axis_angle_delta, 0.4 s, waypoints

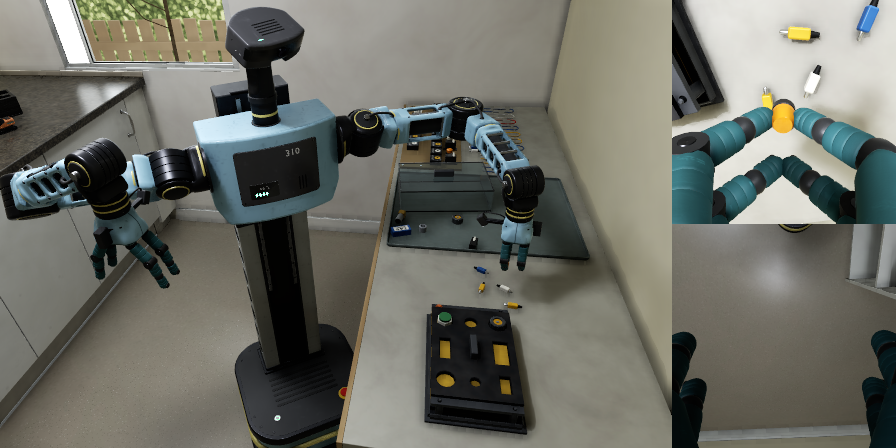R 329 -334 319, 0 0 -100, 57 82 0, 112, tips 19 -66 131, 19 66 131, -19 66 131, -19 -66 131. L 417 473 120, 5 4 -100, -70 71 -1, 10, tips 19 12 130, 19 -14 131, -19 -7 128, -19 5 128. Base. Camera 1100 -206 881, -77 27 -58, 36 93 -5

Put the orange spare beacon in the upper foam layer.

right position: 0.0 0.0 0.0; rotation: 0.84 0.54 -0.06 0.1; thumb: 0.0 0.0 0.0; index: 0.0 0.0 0.0; middle: 0.0 0.0 0.0; ring: 0.0 0.0 0.0
left position: 11.2 -11.7 0.1; rotation: 0.03 -0.07 -1.00 15.7; gripper: 0.0; thumb: 0.0 -1.0 -0.4; index: 0.0 1.7 -0.8; middle: 0.0 0.7 -0.4; ring: 0.0 -0.8 -0.4
base: 0.0 0.0 0.0
